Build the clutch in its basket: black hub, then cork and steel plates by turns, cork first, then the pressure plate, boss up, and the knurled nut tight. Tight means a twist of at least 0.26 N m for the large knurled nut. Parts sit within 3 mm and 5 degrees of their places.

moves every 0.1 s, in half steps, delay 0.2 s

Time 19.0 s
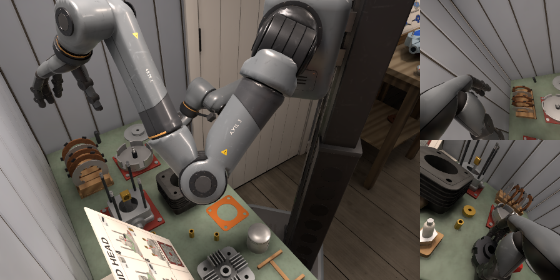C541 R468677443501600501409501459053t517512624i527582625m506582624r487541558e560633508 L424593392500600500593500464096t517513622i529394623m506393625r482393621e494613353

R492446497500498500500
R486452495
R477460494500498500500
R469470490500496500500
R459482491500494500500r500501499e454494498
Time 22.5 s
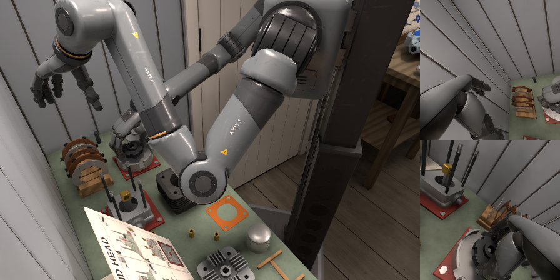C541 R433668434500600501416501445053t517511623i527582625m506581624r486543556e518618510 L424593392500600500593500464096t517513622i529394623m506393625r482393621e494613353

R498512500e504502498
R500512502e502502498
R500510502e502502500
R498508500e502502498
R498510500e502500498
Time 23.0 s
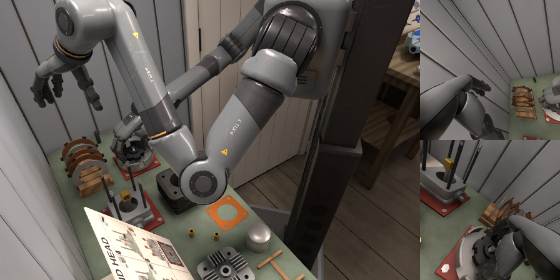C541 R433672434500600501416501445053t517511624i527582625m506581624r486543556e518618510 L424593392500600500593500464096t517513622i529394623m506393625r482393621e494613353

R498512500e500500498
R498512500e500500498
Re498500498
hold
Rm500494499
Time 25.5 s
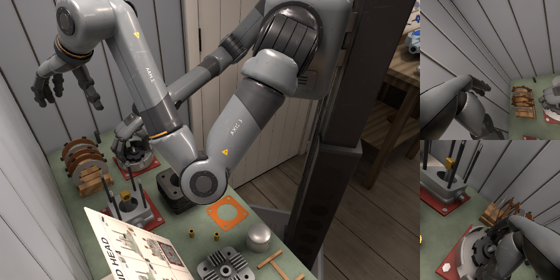C541 R434672434499600501416500445062t517506624i527586625m506583624r486543556e519619510 L425593392500600500593500464096t517513622i529394623m506393625r482393621e494614353

hold
R496506500m500508500
Rm500508500
Rm500509500
Rm500509500
hold
Rm500510500
hold
R494504500
R492500499m500511500
R492496499
R492492499
R494488498m500508500
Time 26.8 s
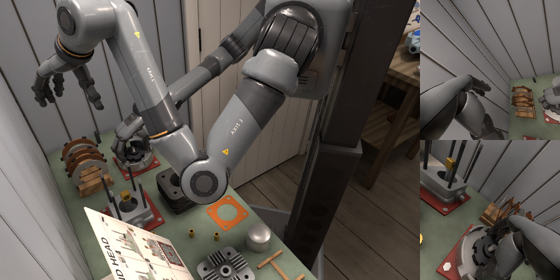C541 R434672434499600500416499445064t517506624i527586625m506585624r486543556e518619510 L425592392500600500593500464096t517513622i529394623m506393625r482393621e494614353

R496484498
R498482498m500505500
R500480500
R500480500t500501500m500495500r500499503
R502480502m500493501r500499505
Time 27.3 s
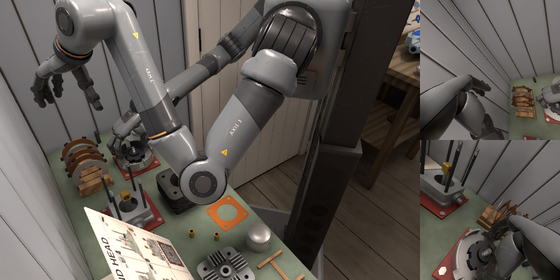C541 R433668434500600501416501446068t517505624i527586625m506594624r486543556e517618510 L424593392500600500593500464096t517513622i529394623m506393625r482393621e494614353

R502480500r500499505
R500482500r500499505 L500500502
R500484502m500499500r500499505 L500500500
R500486502r500499504
R500490500r500499503
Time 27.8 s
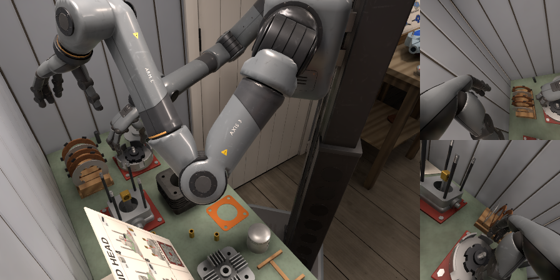C541 R433663434500600501416501446064t517506624i527586625m506587625r487541563e516617511 L424593392500600500593500464096t517513622i529394623m506393625r482393621e494613353

R500494500
R500496500
hold
hold
hold
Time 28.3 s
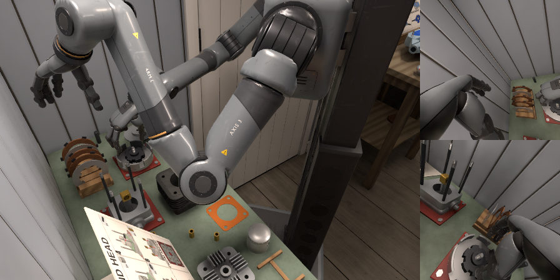C541 R433661434500600501416501446064t517506624i527586625m506587625r487540567e516617511 L424593392500600500593500464096t517513622i529394623m506393625r482393621e494614353

hold
Lr501508501
Lr503537497
Lr505562472
Lr504555453
Lr502528452
Lr500506472
Lr500500490
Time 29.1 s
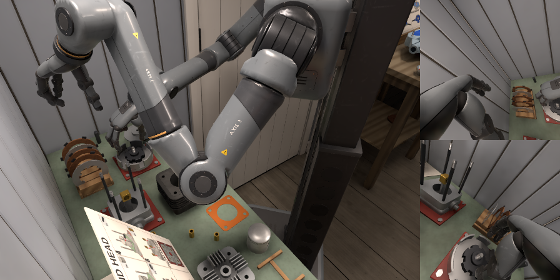C541 R433661434500600501416501446064t517506624i527586625m506587625r487540567e516617511 L424593392500600500593500464096t517513622i529394623m506393625r487458586e494614353

Lr500500496
R502500502 L498502502500502500500t500495501i499505501m500506500
R506498506498502502500 L495508508500504500500t500489502i499511501m500511500e503494490
R511496511496502504500 L491514515500506500500t500487502i499511501m500512500e504488480
R515494513496502506500 L486518521500508500500t500488501i499512500m500512500e504484476
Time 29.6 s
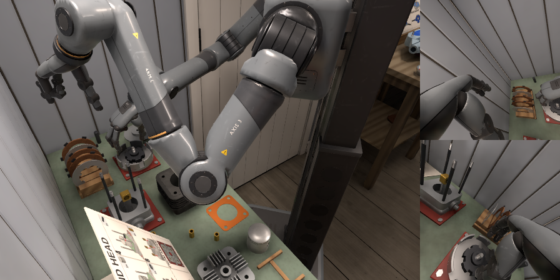C541 R433661434500600501416501446064t517506624i527586625m506587625r487540567e517617512 L424593392500600500593500463096t517511622i529397624m506396625r487460567e494613352

R519494517496502506500 L480524528500512500500i499512500m500512500e502480472
R524492522496504506500 L476530532500514500500i499511500m500512500e499486482
R526492524495504508500 L473534536500516500500t500497498i499511500m500512500
R526492524495502508500 L473534538502518502500t500492499i499511500m500512500
R526492524495502508500 L473534540502518502500t500489500i499512500m500512500
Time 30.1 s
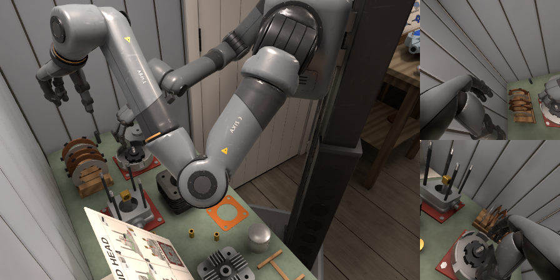C541 R438659439494600497415493448064t517506624i527586625m506587625r487540567e525620518 L419600399501600499589499454064t517497624i527417625m506416625r487460567e493609348

R526492524495504508500 L475534538500516500500t500488500i499512500m500512500
R526492524495504508500 L475534538500516500500t500489500i499513500m500512500
R524494524495504508500 L473534538500516502500t500490500i499506500m500507500
R520496525495504508500 L471534536500516502500t500490500i499506500m500506500
R518498527497504508500e536500523 L473534536500516500500t500489500
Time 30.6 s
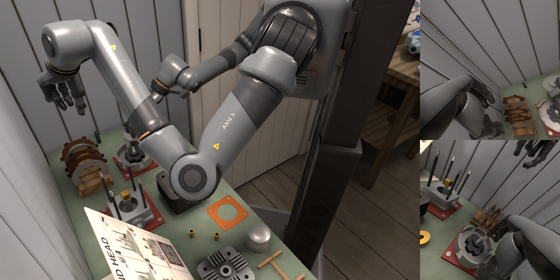C541 R444657444486599493414484451064t517506624i527586625m506587625r487540567e534622524 L412608408501600499581499441034t517483624i525433625m506433625r487460567e491610351

R514500527495502510500 L475536534502516500500t500498499i500503499m500502499
R510502527495502510500 L474538532502516502500t501490498i499507498m500507498r500500498
R506504530495504510500 L476542530500514502500t500497500i500500499m500501500r500499500
R502506530495504510500 L476544528500512500500i500498501r500500501
R498508530495502510500 L478546524500510500500t499502501i500498501r500500501
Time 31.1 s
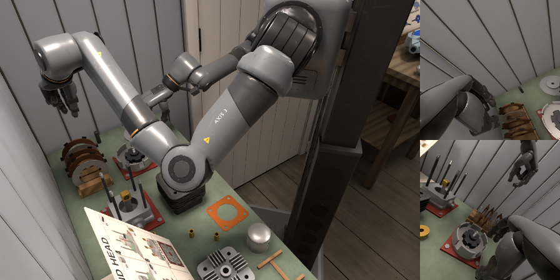C541 R448656452476596488415473455064t517506624i527586625m506587625r487540567e547623530 L404619419500600500570500428012t518470623i525442624m506441624r487460566e486610358

R496512530495502510500 L480548522500510502500t500492498i500504499m500503499r500500499
R495514533495504510500 L479550520500510502500t500498500i500499500m500499500r500500499
R493514533495504512500 L479550520500510500500i500498500r500500501
R491512533493504513500 L479550518502508500500r500500501
R491512533493504513500 L481552520502508502500
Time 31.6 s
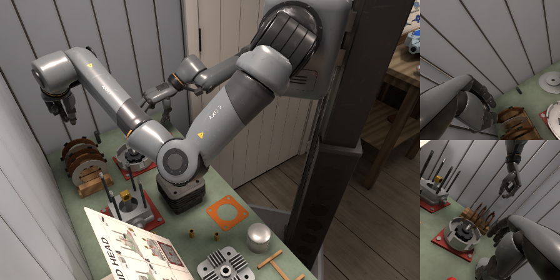C541 R447659461466593485417463459064t517506624i527586625m506587625r487540567e556624531 L398632425500600499562499422008t517465623i525441624m506441624r487460566e483610363

R490510531495504510500 L481546518500508502500
R492510525497502508500 L483540515500508500500
R493508519497502508500 L487530511500506500500
R495506514496502506500 L491522509500504502500
R499504508 L496514504
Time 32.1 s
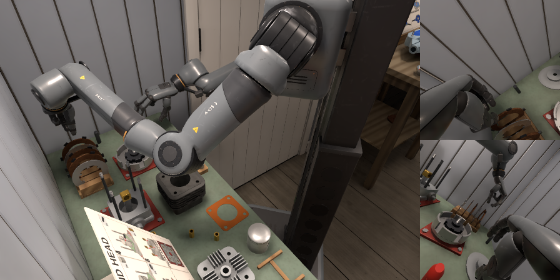C541 R444661468457588481420453463064t517506624i527586625m506587625r487540567e562625530 L393645430501600500556499417012t517467623i525439624m506439624r487460567e481610368

L500506502
hold
hold
hold
L502500502496500504500
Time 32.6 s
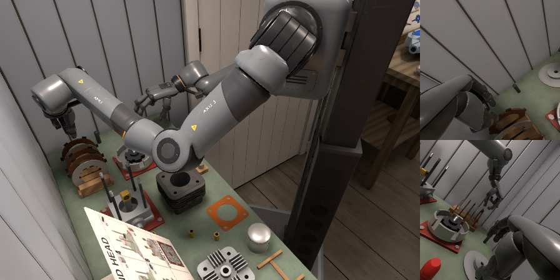C541 R444662470455587480421451465064t517506624i527586625m506587625r487540567e563625529 L392647431500600500555500417012t517467623i525439624m506439624r487460567e481610369

L506502504495500508500
L512504505493500513500
L517506507489500517500
L519508509486500521500
L521510510482500525500
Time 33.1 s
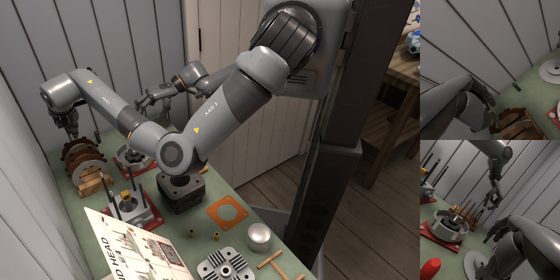C541 R444662470455587480421451465064t517506624i527586625m506587625r487540567e563625529 L394648432491599494555500417012t517467623i525439624m506439624r487460567e484613367

L523512512482500527500
L523512514482500527500
L523512512482500527500
L521514510484500525500
L512518505487500519500
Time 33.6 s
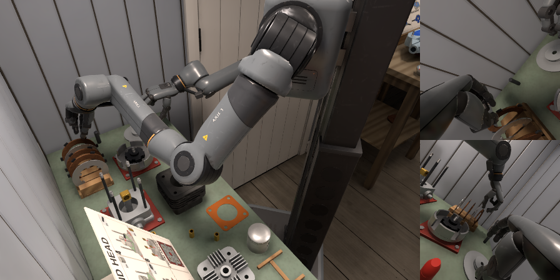C541 R444662470455587480421451465064t517506624i527586625m506587625r487540567e563625529 L399651434467592478555500417012t517467623i525439624m506439624r487460567e492618366

L502520502491500515500
L494522498
L492520497
L494516494
L496510496
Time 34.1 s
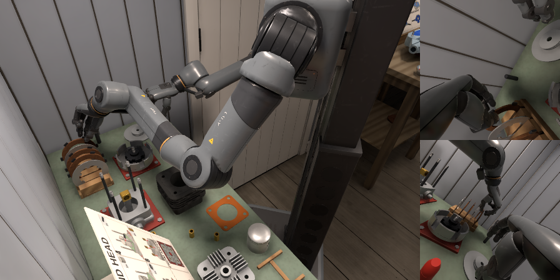C541 R444662470455587480421451465064t517506624i527586625m506587625r487540567e563625529 L399655434457586472555501417012t517467623i525439624m506439624r487460567e495621366

L498506496
hold
L500500500
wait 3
L500500500t500495500i500504500m500505500
hold
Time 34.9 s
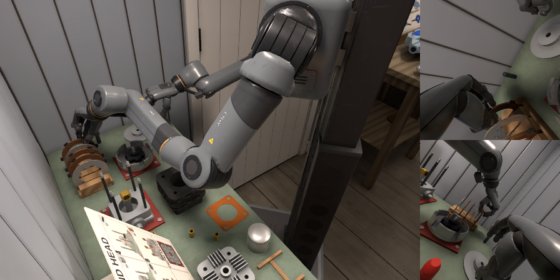C541 R444662470455587480421451465064t517506624i527586625m506587625r487540567e563625529 L398657434457586472555501417012t517467623i525439624m506439624r487460567e495621366

Lt500495500i500505500m500505500
Lt500496500i500505500m500505500
Li500505500m500503500
Lt500501500i500505500m500500499
Lt500494498i500502499m500502498r500500499
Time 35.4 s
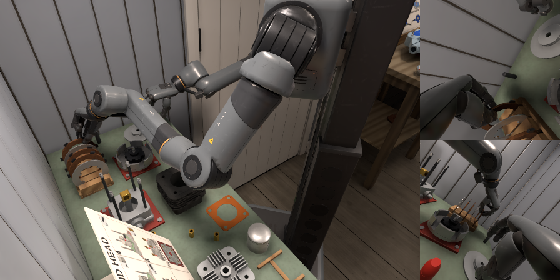C541 R444662470455587480421451465064t517506624i527586625m506587625r487540567e563625529 L398657434457586472555501417002t517463624i524445625m506445625r487460567e495621366

Lt501489496i500503498m500504498r500500497
Lt502484494i500504497m500506497
Lt502486495r500500497
Li500506498r500500497
Lt501488496m500506498r500500497
Lr500500497
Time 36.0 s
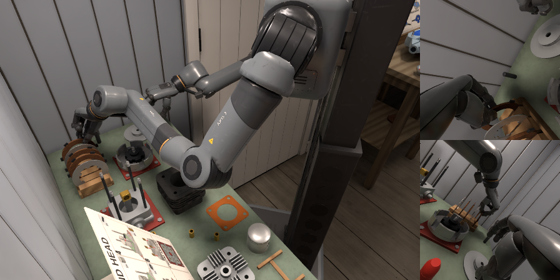C541 R444662470455587480421451465064t517506624i527586625m506587625r487540567e563625529 L398657434457586472555501417000t517461623i524445624m506445624r487460564e495621366

L498500498
Lt502488496r500500497
hold
hold
Lm500506497r500499498
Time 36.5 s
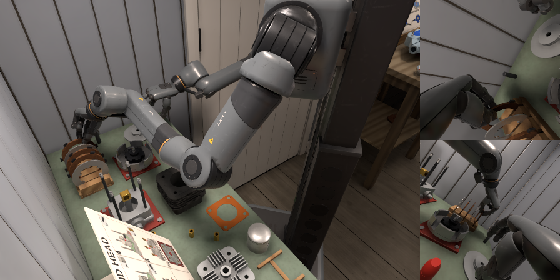C541 R444662470455587480421451465064t517506624i527586625m506587625r487540567e563625529 L398657433457586472555501417000t517461623i524445624m506445624r487460559e495621366

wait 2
L500494500r500498499
L500486500
L498476500
L500470500
L500462502
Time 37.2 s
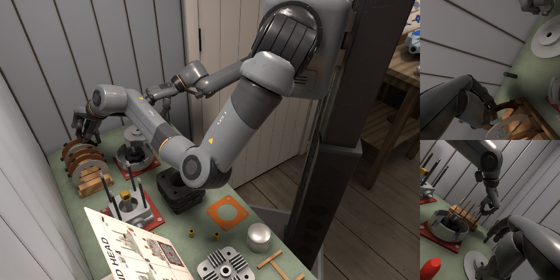C541 R444662470455587480421451465064t517506624i527586625m506587625r487540567e563625529 L398656433457586472555501417000t517461623i524445624m506445624r486457556e495620366

L500456502
L500454502
L504456502498502500500
L508460505496504500500
L513466509496504500500
